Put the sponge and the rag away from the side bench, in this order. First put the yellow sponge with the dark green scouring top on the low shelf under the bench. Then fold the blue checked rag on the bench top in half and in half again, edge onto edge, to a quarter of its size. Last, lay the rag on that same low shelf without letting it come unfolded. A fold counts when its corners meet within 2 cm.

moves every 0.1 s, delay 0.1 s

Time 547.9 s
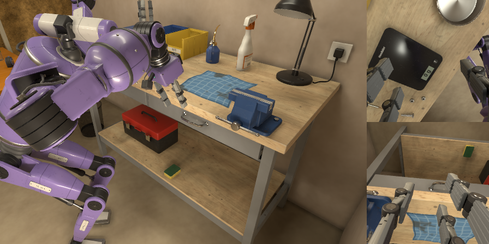C533 R495596436529592527437497577044e435562350 L452567590502599484502484401099e374542595

R522491519500518505500 L532536488493506500486
R521495519500518505500 L532532481494507500500
R520498518499517505500e526490527 L532528475495507500487
R520501518499517505500e523490527 L532525470496507499500
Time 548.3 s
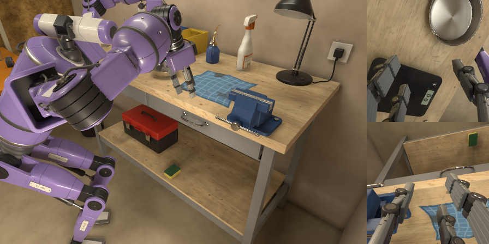C533 R505591444526595519461493592044e450558362 L466583584499596472494472404078e386550602

R520503518500518505500 L531523468497508499488
R520503518500518505500 L530520466499509500500e561562510
R521503518499517505500 L529517462500509500488e559552500
R520503518499517505500 L527512458501509499500e551527490
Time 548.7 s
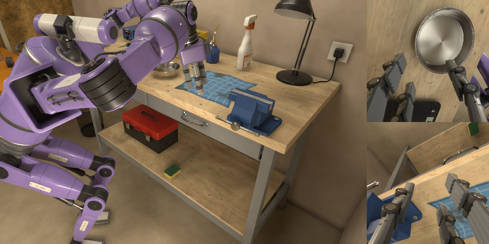C533 R514592452522597511487491599044e461554374 L479593571495595469482468407059e408572608

R519503517500517505500e509498516 L524510457502510499495e541510487
R519502517500517505500e516497530 L521508456503510498500e535501484
R520503518499517505500 L519507455503510498500
R520504520499517505500 L517506454504510497500
